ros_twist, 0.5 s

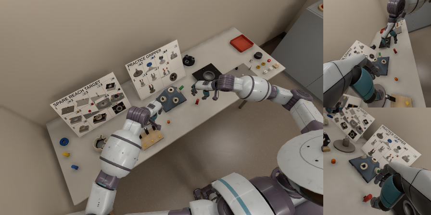R 673 -52 125, 0 0 -100, 87 50 0, 45, tips 21 25 153, 34 91 155, 9 91 154. L 597 294 234, 1 2 -100, -70 71 1, 45, tips 21 -25 153, 33 -90 155, 9 -91 155. Base. Camera 208 386 1142, 42 -14 -90, -38 -93 -3

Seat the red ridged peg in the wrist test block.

right_twist: {linear: {x: -0.001, y: 0.000, z: -0.001}, angular: {x: 0.00, y: 0.00, z: 0.00}}
right_gripper: {position: 0.045}
right_thumb: {thumb_x: 0.000, thumb_y: 0.000, thumb_z: 0.000}
right_index: {index_x: 0.000, index_y: 0.000, index_z: 0.000}
right_middle: {middle_x: 0.000, middle_y: 0.000, middle_z: 0.000}
left_twist: {linear: {x: -0.003, y: 0.002, z: -0.011}, angular: {x: -0.02, y: 0.00, z: -0.02}}
left_gripper: {position: 0.045}
left_thumb: {thumb_x: 0.000, thumb_y: 0.000, thumb_z: 0.000}
left_index: {index_x: 0.000, index_y: 0.000, index_z: 0.000}
left_middle: {middle_x: 0.000, middle_y: 0.000, middle_z: 0.000}
cmd_vel: {linear: {x: 0.000, y: 0.000}, angular: {z: 0.000}}
